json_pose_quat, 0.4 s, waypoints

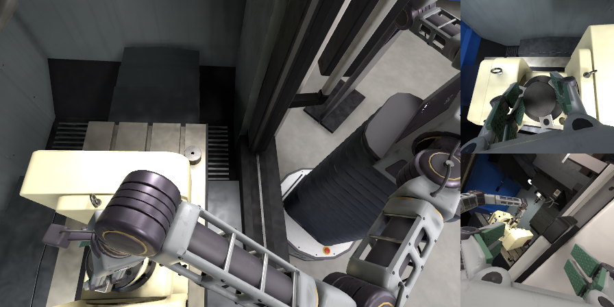R 343 -32 626, 27 96 -7, 90 -23 38, 112. L 428 855 367, 22 45 -86, 90 -44 0, 58. Camera 283 745 865, 22 -36 -90, -73 -68 10
{"right": {"position": [0.343, -0.032, 0.626], "rotation": [0.295, -0.487, -0.547, -0.614], "gripper": 0.112}, "left": {"position": [0.428, 0.855, 0.367], "rotation": [0.138, -0.820, -0.510, -0.221], "gripper": 0.058}}

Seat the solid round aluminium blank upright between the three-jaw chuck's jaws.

{"right": {"rotation": [0.295, -0.486, -0.547, -0.614]}, "left": {"position": [0.428, 0.855, 0.359], "gripper": 0.048}}
